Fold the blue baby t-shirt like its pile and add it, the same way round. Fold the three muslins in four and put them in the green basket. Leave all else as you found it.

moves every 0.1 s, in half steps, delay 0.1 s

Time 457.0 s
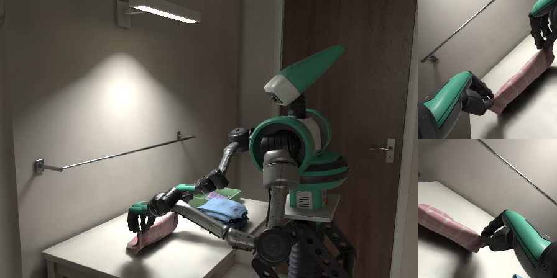C508 R472619598463592510418462544000t516541624i522551626m507550626r488547622l472549609e537558660 L448618552475593528567537436000t514464624i522452625m504452626r487453622l473451609e547606492

R530532484502500504500 L530532484502496504500
R530532484503500505500 L532534485503496503500
R529532485 L530530484503496503500
R527530487502500504500 L529530485503496503500
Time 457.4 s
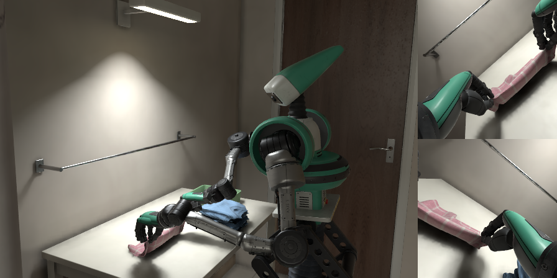C508 R479627594460591511420459543000t516541624i522551626m507550626r488547622l472549609e537564656 L454626549472591529568541440000t514464624i522452625m504452626r487453622l473451609e561607492

R527528487502500504500e500516482 L527528487
R526526485e499514480 L527526487502498501500
R525522487503500503500 L526524485502496504500
R525522487e506528490 L525522487
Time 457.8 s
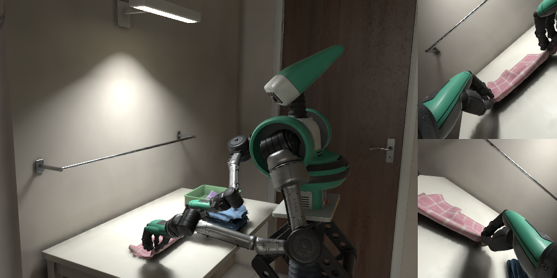C508 R484632592458590512420457543000t516541624i522551626m507550626r488547622l472549609e537567653 L459630546470590530569543441000t514464624i522452625m504452626r487453622l473451609e568606492

R523518488500500503500e511534494 L522518490502498501500
R519516490500500503500e512532495 L521516492502498501500
R516514490e511528494 L518516492502498501500
R514512493502500501500e510524495 L515512492502498501500
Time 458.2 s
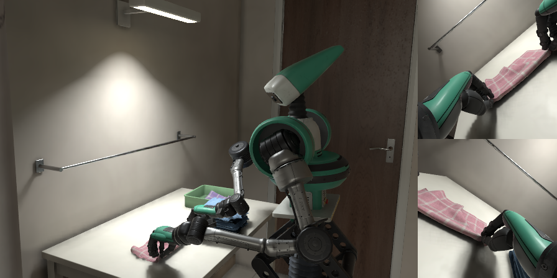C508 R488636589456589513421455542000t516541624i522551626m507550626r488547622l472549609e539574651 L464635544467589530569545443000t514464624i522452625m504452626r487453622l473451609e576604493

R508508497
L503502500
hold
L500500500
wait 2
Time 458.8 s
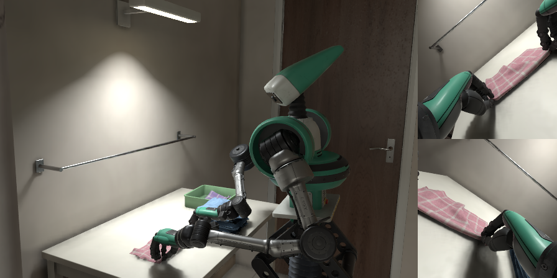C508 R489637589456589514421455542000t516541624i522551626m507550626r488547622l472549609e540576651 L465636543467589531570545444000t514464624i522452625m504452626r487453622l473451609e578604493

Rt504537479l500501500 Li498508497
Rt502524488i498488494m498497496r499507501l498507501 Lt501493498i499500500m500497500r499493501l498494501
R501500498t500498498i499509500m498513500r499519501l498519502 L503500500t501507500i500485502m500485501r499480502l498483501
Rt499479500i499518499m498523500r499527500l500525500 Lt501517500i500476501m500475500r498471501l499476500
Rt499473501i499521499m499520500r500521499 Lt501519501i499476501r500480499l501478499
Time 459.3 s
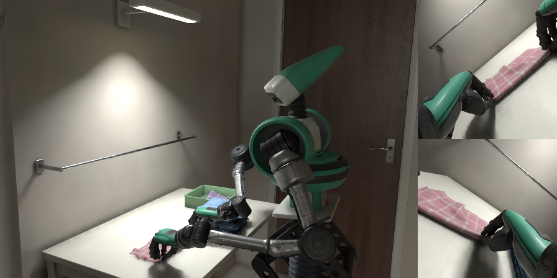C508 R489637588456589514421455542000t516541623i521556626m505557625r487559623l470562611e540576650 L465636543467589530570545444007t515466624i522445627m504443626r486440623l471440611e578603493

Rt499478502i500518500m499515500r501511499 Li499484497m500486499r502490498l502487499
Rt500492500i500509500r501505499l501506499 Lt500509500r502496499l501494499
Rt500495500 Lt500509500
Rt500495500m500501500r500501500 Lr500499500
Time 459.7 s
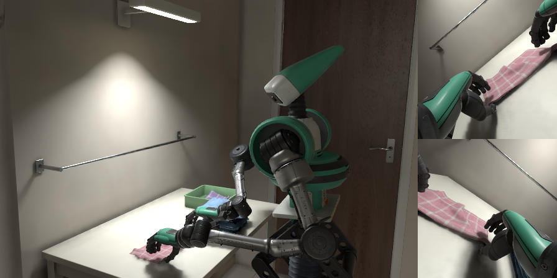C508 R489637588456589514421455542041t515520624i521576625m504576625r487576621l472577609e540576650 L465635543467589531570545444039t515478624i521425625m504424625r488424622l472422609e578603493

Lt499509501
Rt500494501 Lt499509501
R503502500 L501504498500500500500t499509501
R504502498t499494501 L503504497t499509501
R507502495t499493501 L507504495t499510501
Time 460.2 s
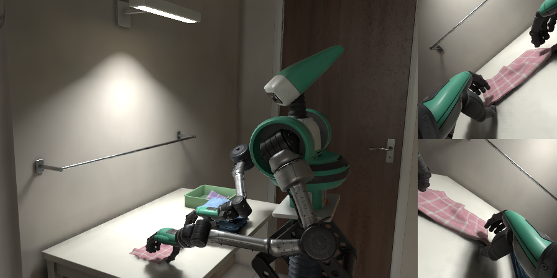C508 R490637588456589513421455542042t516520624i521577625m504576625r487577622l472579609e540576651 L465635543466589531569545444041t515480624i521424625m504424625r488423622l472422609e578603493

R510502495 L511504494
R514500493t499492501 L512504492
R518498492e508516497 L516502490500502500500t500510501
R518498489t499492500e513522498 L519500490500504500500
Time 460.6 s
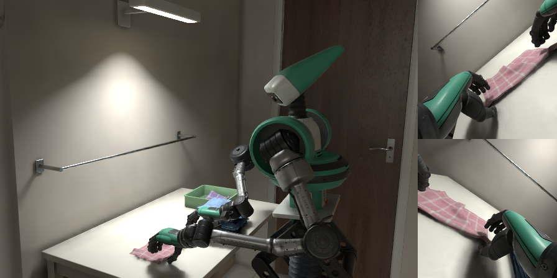C508 R492636587456589513421455542044t515518625i521577625m504576625r487577622l472579609e540576650 L467635542467589531569545444043t515482624i521424625m504424625r488423622l472422609e580602493

R516494490e511520499 L518496489500504500500
R515490492 L514492491500504500500
R514482493t500499500 L512486492498506499500t500505500
R512476495498500499500t500504500 L511476491498506499500t500499500
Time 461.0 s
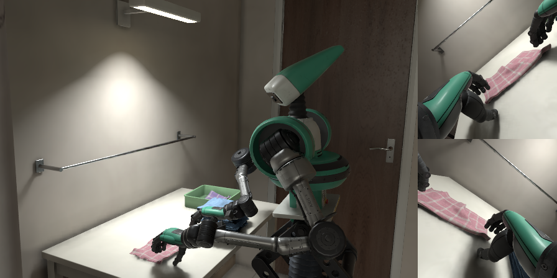C508 R495634585456589513421455542050t514512625i521577625m504576625r487577622l472579609e542580650 L471633540468589532567545441051t515490625i521424625m504424625r488423622l472422609e583599490

R510472495498500496500t501506500 L509472492497508497500t500494500e497484476
R500476497502492494500 L503476497494512498500t500493499e485486474
R489484501507482492500 L499484502492514501500e477490475
R482488503508476491500t500501500 L496488505490516502500t500497500
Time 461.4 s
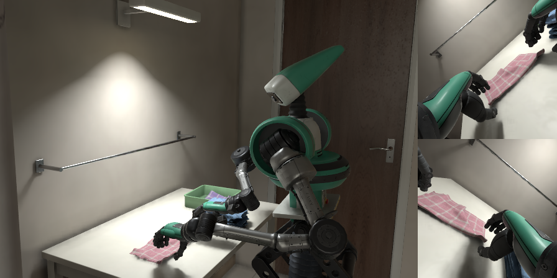C508 R496630585459590512417457536045t515517625i521577625m504576625r487577622l472579609e541577652 L472628539471591530563542435045t515484624i521424625m504424625r488423622l472422609e580597485

R483488501508476488500 L496490505489516504500
R483486501508478488500 L495488506487518502500
R483486501506478490500e494464522 L496490505487518502500
R483486501508476491500 L496490505490516502500
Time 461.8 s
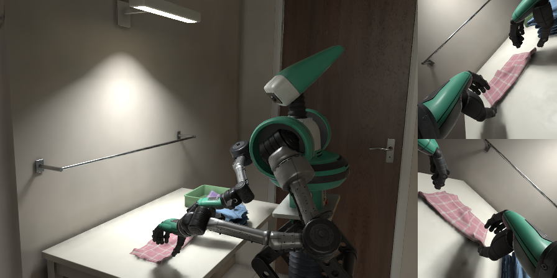C508 R492627585464593511409463520044t515517625i521577625m504576625r487577622l472579609e540570657 L471626540473593526553537424044t515483625i521424625m504424625r488423622l472422609e574595481

R483488501508476491500 L496488505490516502500
R483488501508476491500 L498488506489516501500
R483488501506476490500 L498488506487516502500
R483486501506478490500 L498490506489518504500
